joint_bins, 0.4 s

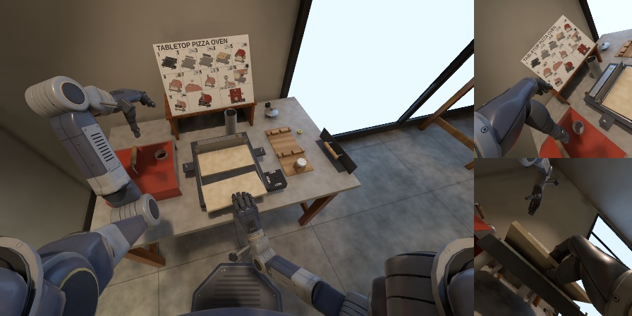R joints -67 -10 15 56 -153 -74 149, 400 2 115, 94 29 -18, 11 23 97, 6, tips 17 32 126, 24 54 125, 5 52 124, -12 48 121, -27 51 109. L joints 16 43 8 103 20 -102 -21, 549 295 375, 20 -4 -98, -96 17 -21, 96, tips 15 12 123, 21 -106 124, 4 -106 125, -13 -107 122, -28 -104 102. Torso joints 650. Base. Head 0 53. Camera 107 1 763, 59 0 -80, 0 -100 0

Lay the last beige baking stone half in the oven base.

134 159 151 65 89 76 148 0 128 128 128 128 128 128 128 129 129 128 128 128 128 128 128 128 128 128 128 128 128 128 255 128 128 128 128 128 128 128 128 128 128 128 128 128 128 128 128 128 128 128 128 128
